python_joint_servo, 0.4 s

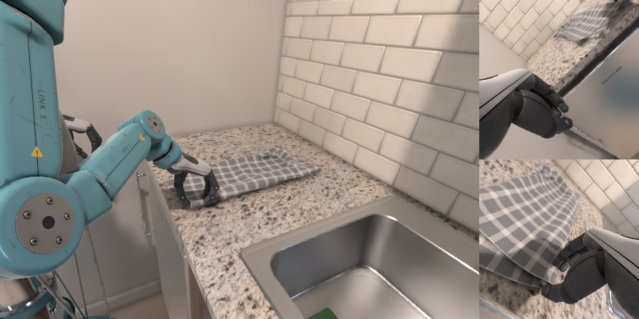R joints -38 22 4 136 -13 -77 63, 233 -371 940, 0 0 -100, 67 -74 0, 35, tips 15 22 125, 21 71 126, 4 72 126. L joints 2 27 -45 124 15 -56 6, 308 31 955, 12 -13 -98, -66 73 -18, 10, tips 15 -34 124, 21 -59 125, 4 -60 125. Torso joints 470. Camera -243 -619 1324, 85 25 -46, 30 -95 5
right.servo_j([-0.657, 0.389, 0.073, 2.373, -0.225, -1.349, 1.107])
right.gripper.move(0.035)
right.move_thumb(0.015, 0.022, 0.125)
right.move_index(0.021, 0.071, 0.126)
right.move_middle(0.004, 0.072, 0.126)
left.servo_j([0.039, 0.474, -0.793, 2.157, 0.259, -0.977, 0.109])
left.gripper.move(0.010)
left.move_thumb(0.015, -0.034, 0.124)
left.move_index(0.021, -0.059, 0.125)
left.move_middle(0.004, -0.060, 0.125)
torso.move(0.470)

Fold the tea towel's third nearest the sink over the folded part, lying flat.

right.servo_j([-0.571, 0.401, 0.071, 2.487, -0.145, -1.554, 1.038])
